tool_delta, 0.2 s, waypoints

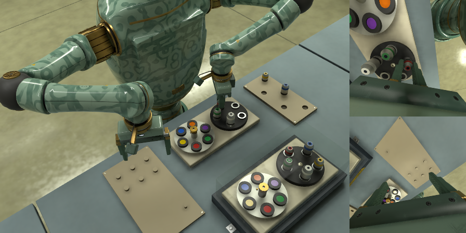R -138 722 524, 0 100 0, -99 0 -11, 108. L 96 852 828, 0 100 0, -10 0 99, 23. Camera 1764, -6 74 67, 100 8 0

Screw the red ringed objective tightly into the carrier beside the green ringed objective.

R500500500 L500500500500500500494
